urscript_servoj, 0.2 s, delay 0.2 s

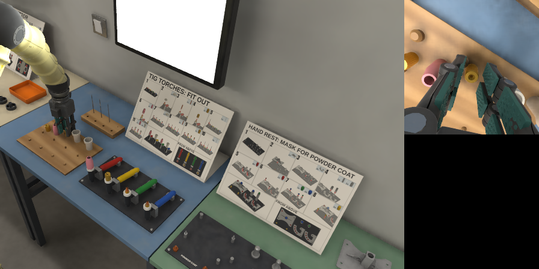R joints 141 -3 26 108 -22 -38 26, 672 24 47, 0 1 -100, 26 -97 -1, 27. Torso joints 553. Base. Camera 21 -1010 1026, 66 39 -64, 57 -81 10
servoj([2.4682, -0.0531, 0.4585, 1.8785, -0.3907, -0.6609, 0.4480])
rq_move(194)
set_torso([0.553])
set_base([0.000, 0.000, 0.0000])

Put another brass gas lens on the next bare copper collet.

servoj([2.4581, -0.0590, 0.4529, 1.8798, -0.3932, -0.6451, 0.4490])
set_base([0.000, 0.000, -0.0004])
